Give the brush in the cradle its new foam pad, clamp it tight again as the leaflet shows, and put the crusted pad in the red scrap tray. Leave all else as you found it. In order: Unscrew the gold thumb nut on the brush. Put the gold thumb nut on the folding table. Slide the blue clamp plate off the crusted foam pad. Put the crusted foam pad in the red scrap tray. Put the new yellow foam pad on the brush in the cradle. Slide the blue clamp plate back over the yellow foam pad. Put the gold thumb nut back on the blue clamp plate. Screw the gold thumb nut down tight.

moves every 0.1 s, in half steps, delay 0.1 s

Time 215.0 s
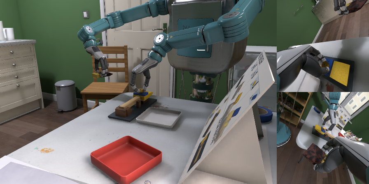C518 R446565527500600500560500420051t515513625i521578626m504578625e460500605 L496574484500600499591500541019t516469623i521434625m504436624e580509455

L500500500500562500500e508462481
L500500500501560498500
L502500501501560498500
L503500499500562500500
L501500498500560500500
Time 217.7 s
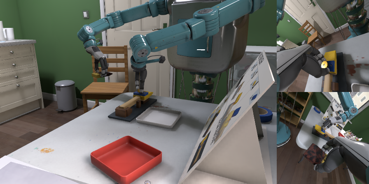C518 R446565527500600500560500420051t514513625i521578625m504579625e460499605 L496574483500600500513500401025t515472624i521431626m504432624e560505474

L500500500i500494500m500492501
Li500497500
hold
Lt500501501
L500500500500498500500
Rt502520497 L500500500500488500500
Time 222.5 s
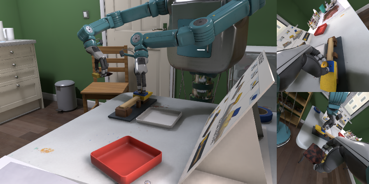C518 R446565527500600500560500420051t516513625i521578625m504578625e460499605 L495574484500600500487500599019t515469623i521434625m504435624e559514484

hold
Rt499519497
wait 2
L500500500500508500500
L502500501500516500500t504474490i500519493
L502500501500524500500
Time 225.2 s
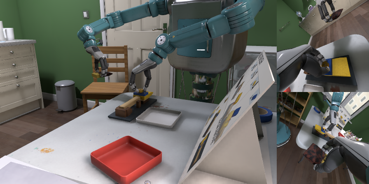C518 R445565527500600500560500420051t515513624i521578625m504578625e460499605 L496574484500600499600500507019t517469624i520434625m504436624e581501451

L500498500500522500500
hold
hold
hold
hold
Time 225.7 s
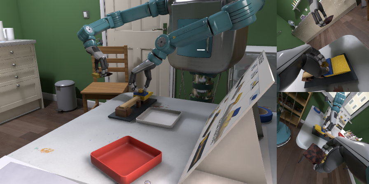C518 R446565527500600500560500420051t515513624i521578625m504578625e460499605 L496574484500600500599500487018t515469624i521435625m504436624e581498451

hold
L501498498
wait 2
L501498498500506500500
L501500498500512500500
L501500498498520499500
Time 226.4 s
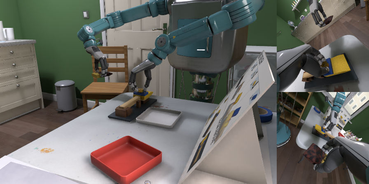C518 R445565527500600500560500420051t515513624i521578625m504578625e460499605 L496574484500600500599500484018t515469624i521435625m504436624e581498450

L503500499498528499500
L503500499501534498500
L501498498500538500500
L501498498500538500500
L501500498500540500500
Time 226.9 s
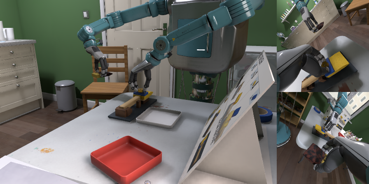C518 R445565527500600500560500420051t515513624i521578625m504578625e460499605 L496574484500600500591500458018t515469624i521435625m504436624e579495451

L503502499500540500500
L501502498500540500500m500508496
L501500498500540500500
L501500498500540500500
L501500498500540500500
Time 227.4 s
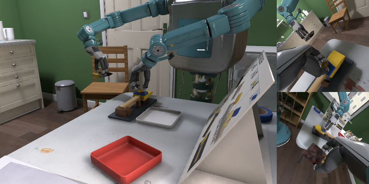C518 R445565527500600500560500420051t515513624i521578625m504578625e460499605 L496574483500600500570501429018t515469624i521435625m503436624e578502454

L501500498498540499500t502475490i499519493m501508497
L499500497498538499500t502474490
L499500497500538500500
L499500497500540500500i500520493
L501500498498538499500
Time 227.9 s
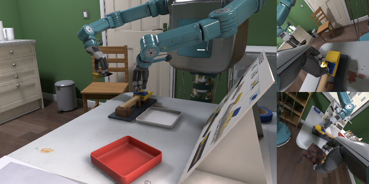C518 R446565527500600500560500420051t515513624i521578625m504578625e460499605 L496574483500600501541501409018t514469624i520435625m504436624e572506461

L499502497498534499500
L499502497498530499500
L500500500498524499500
L500500500498518499500t503475491i498518493
hold
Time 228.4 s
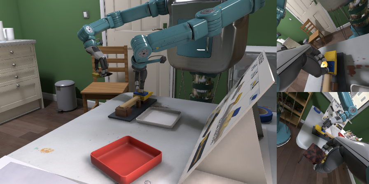C518 R445565527500600500560500420051t515513624i521578625m504578625e460499605 L496574483500600501517501401018t514469624i522435625m504436624e562506472

hold
Rt500520497
hold
hold
Lt502487496i500509497m500504498
Lt500500499i500501500m500501500
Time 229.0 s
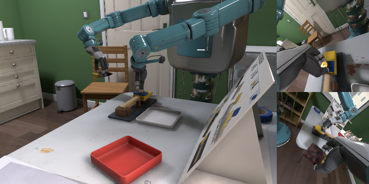C518 R446565527500600500560500420051t515513624i521578625m504578625e460499605 L496574483500600500513500401019t514469624i521435625m504436624e560505474

Lt500501500i500499500m500499500
Lt500502500i500499500m500499500
Lt500502500i500498500m500498500
Lt500502500i500498500m500497500
Lt500509500i500491500m500490500
Lt501511500i500489500m500486500
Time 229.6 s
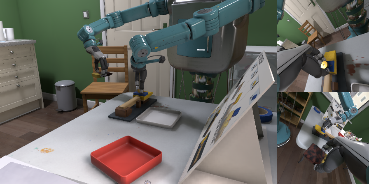C518 R446565527500600500560500420051t515513624i521578625m504578625e460499605 L496574483500600500513500401026t514473624i521431625m504432624e560505474

Li500492500m500491501
Li500498500m500498501
hold
hold
L500500500500496500500
L500500500500486500500
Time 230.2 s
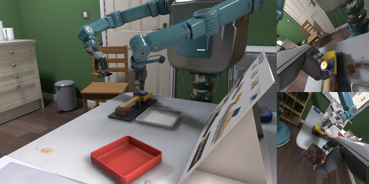C518 R446565527500600500560500420051t515513624i521578625m504578625e460499605 L496574483500600500513500401045t515483624i521423625m504423625e560505474

L500500500500472500500e541498448
L500500500499458502500
L500500500500446500500
L502500501502436501500
L502498501502430501500e556482443
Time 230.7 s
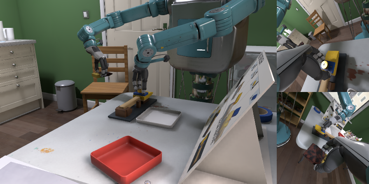C518 R446565527500600500560500420051t515513624i521578625m504578625e460499605 L496574483500600499536499407045t515483624i521423625m504423625e570505462

L502498501501428503500
L502498501502432501500
L501498503502440501500
L501500503500446500500
L502500505502446501500e500478494
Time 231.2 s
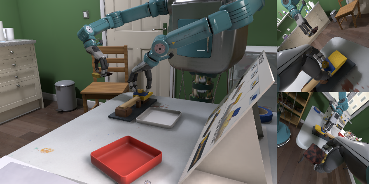C518 R446565527500600500560500420051t515513624i521578625m504578625e460500605 L497574483500600499583499444045t515483624i521423625m504423625e579497451

L500500504503444499500e515520495
L499500502502440501500
L496500498500434500500
L496498500499430502500
L496500500499428502500
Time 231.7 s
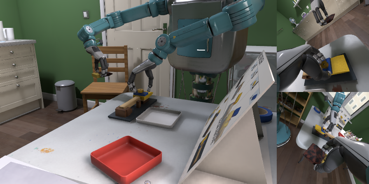C518 R446565527500600500560500420051t515513624i521578625m504578625e460500605 L497574484501600500600499497045t515483624i521423625m504423625e581500451

L497500501499428502500
L497500501498428499500e470528535
L497500501498428499500
Rt502519497 L497500501498428499500
L499502502500428500500e461520549
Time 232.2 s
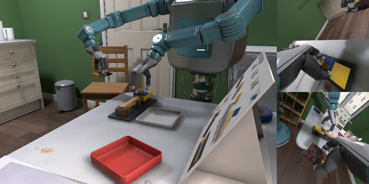C518 R445565527500600500560500420051t515513624i521578625m504578625e460499605 L496574484500600500582500558045t515483624i521423625m504423625e576509458

L499500502500428500500
L499500502501430498500
L499502502499430497500
L500502500498432499500
L498500499498438499500e461496553
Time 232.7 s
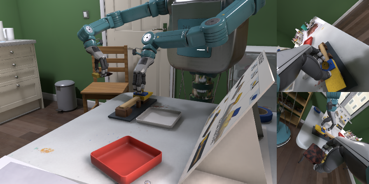C518 R446565527500600500560500420051t516513624i521578625m504578625e460499605 L496574484500600501530499595045t515483624i521423625m504423625e567515472

L498500499500448500500
L498500499500462500500
L499502502500476500500
L500500500
hold
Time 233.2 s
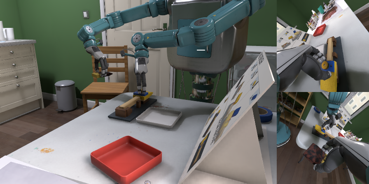C518 R446565527500600500560500420051t516513624i521578625m504578625e460500605 L495574484500600500489500599045t515483624i521423625m504423625e560514483

L500500500500500500500
hold
Lt500499501i500501500m500502500
Rt500520497 Lt500493501i500507500m500507500
Lt500488500i500512500m500512500
Lt500488500i500512500m500512500
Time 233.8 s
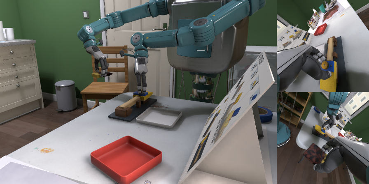C518 R445565527500600500560500420051t515513624i521578625m504578625e460500605 L495574484500600500487500599042t515482625i521425625m504425625e559514483

Lt500497500i500501500m500501500
Lt501490497i499505498m500502498
Lt502479493i499513496m501506497
Lt503469488i499521493m501512496
Lt503473489
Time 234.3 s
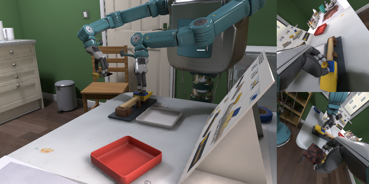C518 R446565527500600500560500420051t515513624i521578625m504578625e460500605 L495574484500600500488500599020t515470623i521434625m504435624e559514483

hold
Lt503478492i499516495m500506498
Lt502482494i499513496m500505499
hold
Lm500505498
hold
Lt502483495i499513496
hold
Lt503482494
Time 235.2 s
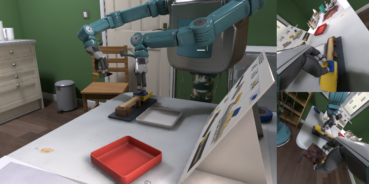C518 R446565527500600500560500420051t515513624i521578625m504578625e460500605 L495574484500600500488500599019t515469624i521435625m504437624e559514483

L500502500
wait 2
L500500500500504500500
L500500500500510500500
L498500499500518500500
L498500499500524500500e509494478
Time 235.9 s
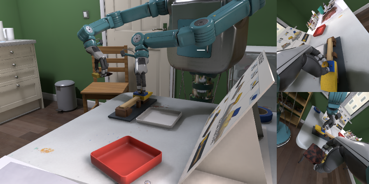C518 R446565527500600500560500420051t515513624i521578625m504578625e460500605 L495574484500600500492500600019t516470624i521435625m504437624e560515482

L500500500500530500500
L502500501500532500500
L502500501500534500500
L500500500500534500500
L500500500500536500500t500482494i499514496
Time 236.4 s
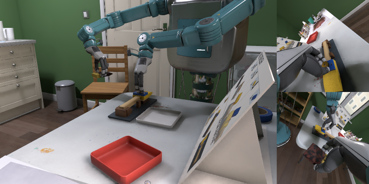C518 R445565527500600500560500420051t515513624i521578625m504578625e460499605 L495574484500600500520500598019t517470624i521435625m504437624e564514475

L502500501500536500500
L502500501500534500500e526508474
L500500500500534500500
L500502500503532499500
L501500498500528500500t499483494
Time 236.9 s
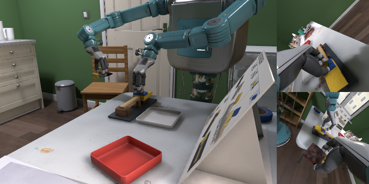C518 R446565527500600500560500420051t515513624i521578625m504578625e460499605 L496574484500600499550501587019t517469624i520434625m504437624e569514468

L502500501500520500500t499480493i500516495
L500500500500514500500t499477492i500517494m501506498
L500500500t500474490i500519493
hold
Lt500475490m500507497
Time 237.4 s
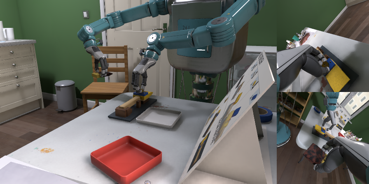C518 R446565527500600500560500420051t515513624i521578625m504578625e460499605 L496574484500600500561500579018t516469624i522435625m504437624e572514465

hold
hold
L500502500500506500500
L500502500500512500500t501476491i498518494m501506498
L500502500500518500500
L502502501500524500500t501477492i499517494
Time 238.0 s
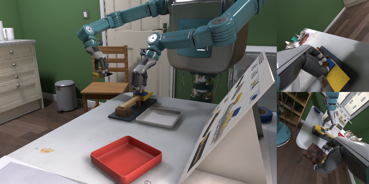C518 R446565527500600500560500420051t515513624i521578625m504578625e460499605 L496574484500600500564500577018t515469624i522435625m504437624e573513464

L502502501500530500500
L500502500501534498500t500478492
L500502500501536498500e516484476
L500500500502536501500t500479493i499516495m500505498
L502500501502536501500
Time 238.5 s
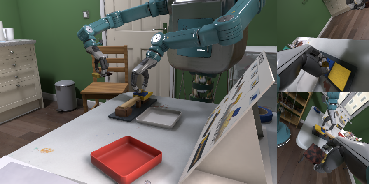C518 R446565527500600500560500420051t515513624i521578625m504578625e460500605 L496574484500600499582500558018t516469624i522435625m504437624e577511459

L502500501500536500500
L502500501500536500500t499480493
L500502500500536500500
L502502501500532500500
L502500501500528500500e505482489
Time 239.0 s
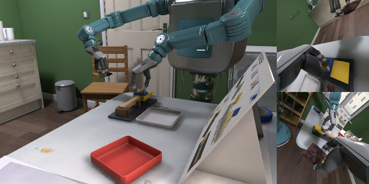C518 R446565527500600500560500420051t515513624i521578625m504578625e460500605 L496574484500600500595500532018t517469624i522434625m504437624e581508454

L500502500501522498500
L500502500503516499500
Lt496480493i499517494
hold
hold
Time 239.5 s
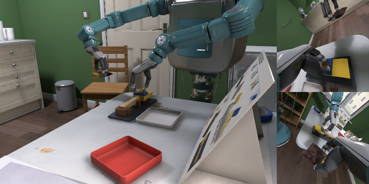C518 R446565527500600500560500420051t515513624i521578625m504578625e460499605 L496574484500600500599500513018t518469624i522434625m504438624e582505452

L500502500498504499500t497469486i498524490m501508496
L500502500498508499500t499463481i498529487m501511495
Rm501491498 L500502500500514500500t499461480i498531486m501513495
L501500498500518500500
L502502501500520500500t497462480
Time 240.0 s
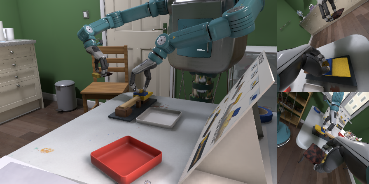C518 R446565527500600500560500420051t515513624i521578625m504578625e460499605 L496574484500600500600500507016t519468624i522435625m503439624e582505452

L500502500500522500500t496464482i497527488m502511495
L500502500500524500500t496467484i496524489
L501502498501524498500t495469486i497523491m502510496
L501502498501522498500t494471487i500523491m502509496
L501502498500520500500t493472488i500522491
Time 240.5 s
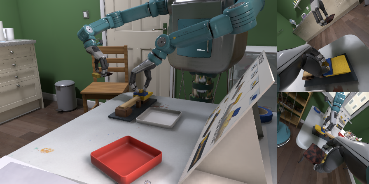C518 R446565527500600500560500420051t515513624i521578625m505578625e460499605 L496574484500600500599500488016t518468624i521435625m503438624e582502451

L501500498500516500500t493473489i500521492
L500500500500510500500t492474489i498521492
L500500500500506500500i497520492m502509496
hold
hold
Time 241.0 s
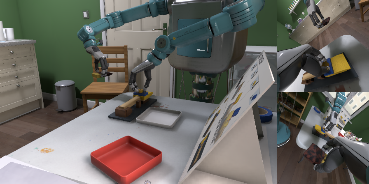C518 R446565527500600500560500420051t515513624i521578625m505578625e460499605 L496574484500600500598500479016t518468624i523436625m503438624e582500450

L500500500500504500500t493472488i497522491e496490500
L500502500500508500500
L500502500500514500500
L502500501500518500500
L500500500500522500500t492471487m501510496
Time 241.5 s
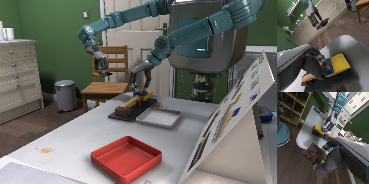C518 R446565527500600500560500420051t515513624i521578625m505578625e460499605 L496574484499600500596501473016t518468624i522436625m503438624e581498451

L500500500500524500500
L501500498500524500500
L501500498500524500500
L501500498498522499500
L501500498498520499500t491472488i499523491
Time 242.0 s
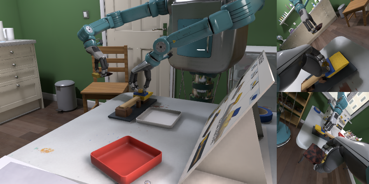C518 R446565527500600500560500420051t515513624i521578625m505578625e460499605 L496574484499600500590501456016t518468624i521435625m503438624e580498451

Rt501519497m500491497 L500500500500516500500
L500500500500512500500
Lt490472488
hold
hold
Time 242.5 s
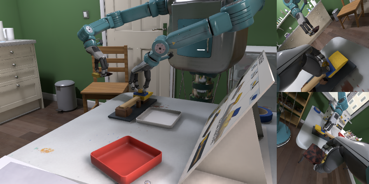C518 R446565527500600500560500420051t515512624i521578625m505578624e460499605 L496574483500600500585500447016t517468624i523436625m503439624e580500452

L500500500500506500500t489473488i498521492
L500500500500510500500
L500500500500514500500
L500500500500518500500
L500500500500522500500t491474489m502509496
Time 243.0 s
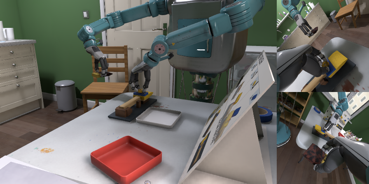C518 R446565527500600500560500420051t515512624i521578625m505578624e460499605 L496574483500600500581500442016t516468624i524436625m503439624e580501452

L500500500500524500500
L500500500500526500500
L502500501500526500500t491474489
L502500501500524500500
L502500501501522498500
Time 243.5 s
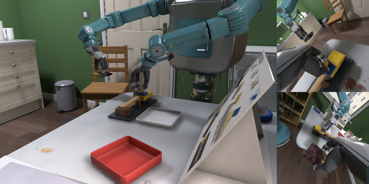C518 R445565527500600500560500420051t515512624i521578625m505578624e460499605 L496574483499600500569501427017t516469624i524436625m503438624e578504455

L502500501501516498500
L502500501500512500500
Rt502520497m500492498
hold
hold
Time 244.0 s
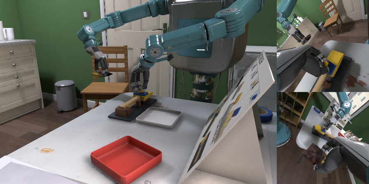C518 R445565527500600500560500420051t515512624i521578625m504578624e460499605 L496574483500600501562501422017t515469624i524435625m503439624e576506456

L502500501498508499500
L502500501498512499500
L504502502501514498500t502476491i496524490m502509496
L507502499501518498500t515480493i496519493m500506498
L508504497498520499500t516490497i497515495
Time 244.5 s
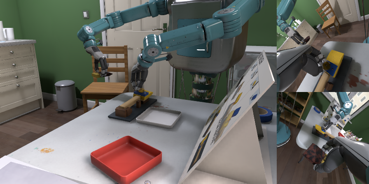C518 R445565527500600500560500420051t516512624i521578625m504578624e460499605 L495574484500600501556501417000t503450616i522444623m505445622e575506458

L504504491498522499500t513498501i499508498m499502500
L504506491498522499500t512501502i500507498m500502500e480496518
L504506491498522499500t511505504i500505499m500501501e477494519
L506506492498522499500t510508505i500503500m500500501
L506508492499522497500t510510506i500502500m500500501
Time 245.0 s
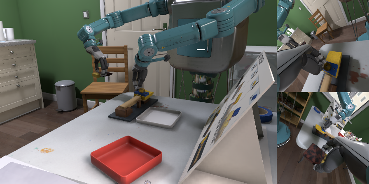C518 R445565527500600500560500420051t516512624i521578625m504578624e460499605 L495573484499600501540501408000t505450617i521443624m504443624e570506462

L506510492499520497500t510511505i500501499m500499500
L506510490497518497500t509512505i500500499m500499500
L506510490496514498500t509513505
L506510490498508499500t509511505i500502500m500501500
L508510490499504497500t508512506
